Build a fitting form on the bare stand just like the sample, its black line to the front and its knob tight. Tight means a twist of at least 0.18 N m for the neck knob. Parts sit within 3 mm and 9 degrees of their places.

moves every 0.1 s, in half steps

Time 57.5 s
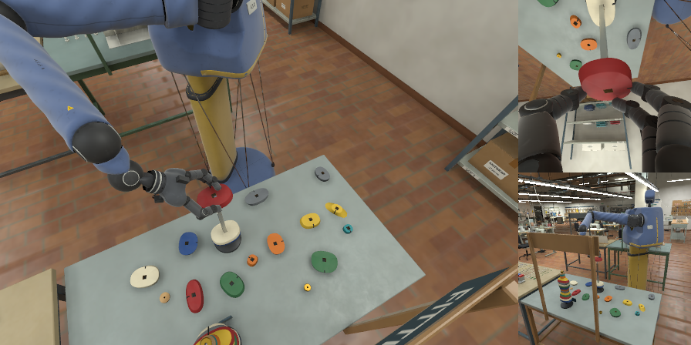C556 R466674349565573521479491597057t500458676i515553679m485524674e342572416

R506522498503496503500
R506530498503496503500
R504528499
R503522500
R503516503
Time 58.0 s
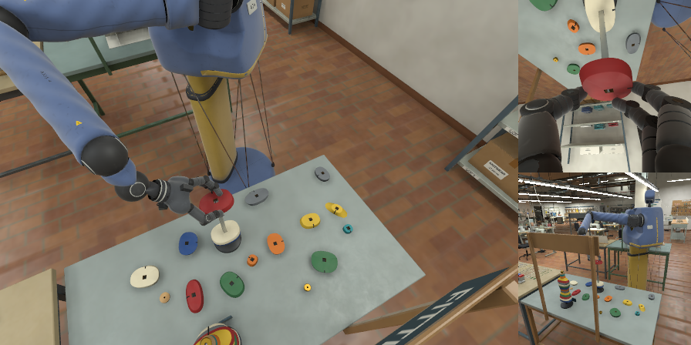C556 R466682348564573523477489597057t500459676i515553679m485524674e345573410

R501510504
R500510503
R501514502
R503522503
R505534503
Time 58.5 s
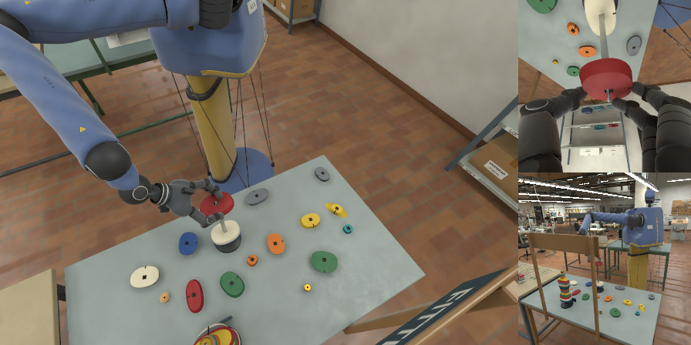C556 R466687348564573523477490597057t500459676i515553679m485524674e346574409

R504544502
R504552502
R503560503
R503560503
R503560503
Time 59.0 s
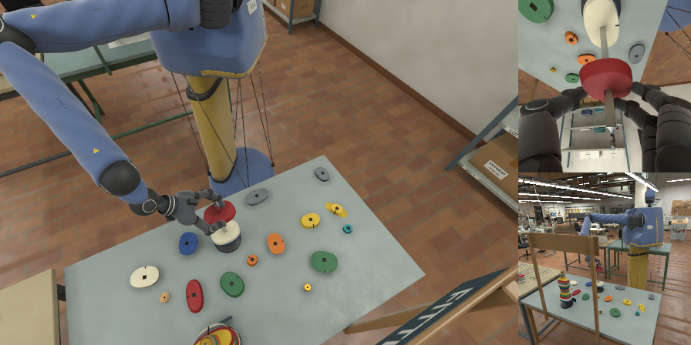C556 R466703348564573523477489597057t500459676i515553679m485524674e348580404

R503562503
R504562502
R504562502
R504562502
R503560503
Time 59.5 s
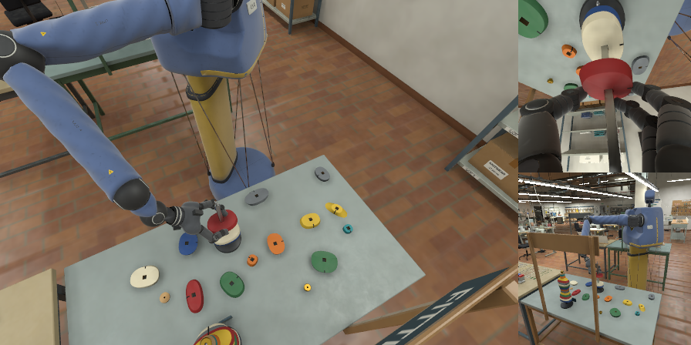C556 R466721348564573523477489597057t500459676i515553679m485524674e353587398

R503560503
R503560500
R503562500
R504554502500500500500
R503542503
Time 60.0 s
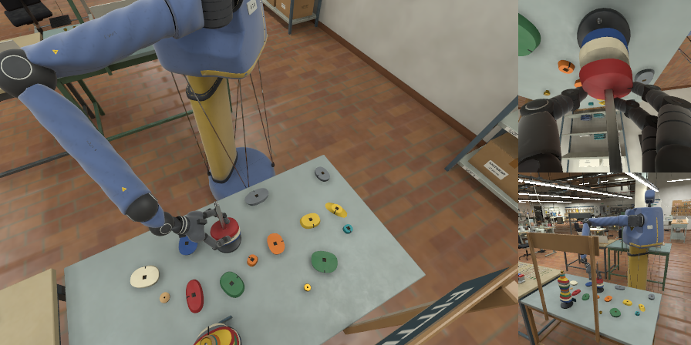C556 R466738348564573524477489597057t500459676i515553679m485524674e358594392

R501526502
R503512500t500519495i500472496
R503504503t500509498i500487499
Rt500499500i500501500
Rt500498500i500501500m500502500
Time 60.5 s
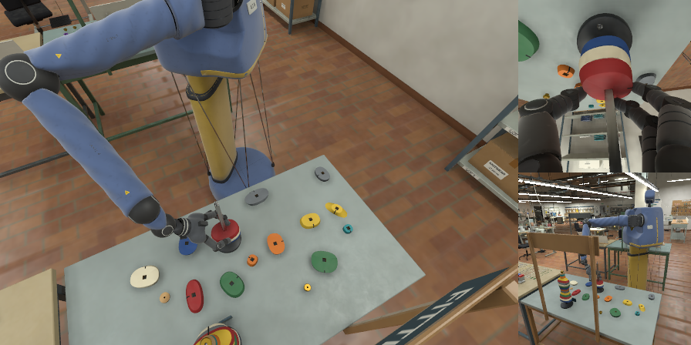C556 R466741348564573523477489597059t500457676i515555679m485524674e359596390

R501498502t500497500i500503500m500504500
Rt500497500i500503500m500505500
Rt500490500i500510500m500517502
Rt500482500i500517499m500531503
Rt500483501m500530503
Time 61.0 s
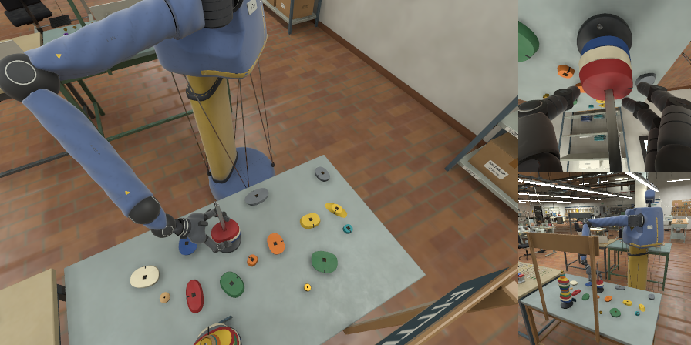C556 R466741348564573524477489597093t500443676i515569678m485548678e359596390

Ri500506499m500520501
Rt500496500i500499500m500509500
Ri500495500m500504500
Ri500494500
Ri500493500
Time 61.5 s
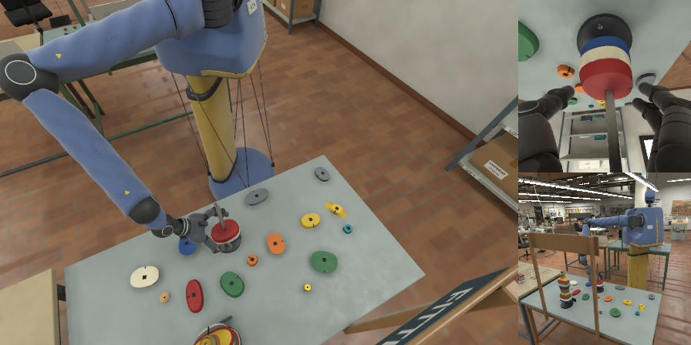C556 R466741348564573524477489597106t500436676i515567678m485562678e359596390

hold
hold
hold
R489486496
R473474486
R450460469
